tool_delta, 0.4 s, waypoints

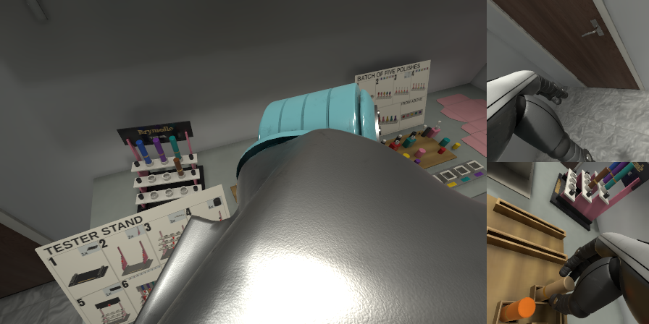R 151 661 505, 1 100 5, -99 0 16, 29, tips 15 25 124, 21 68 125, 4 69 125. L -475 198 -163, 0 100 0, 95 0 -32, 96, tips 15 12 123, 21 -106 124, 4 -106 125. Base. Head -71 50. Camera 750, 0 76 65, 100 0 0

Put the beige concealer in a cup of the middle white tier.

R500500500500500500484t500507500i500491500m500491500 L500500500 B500500500
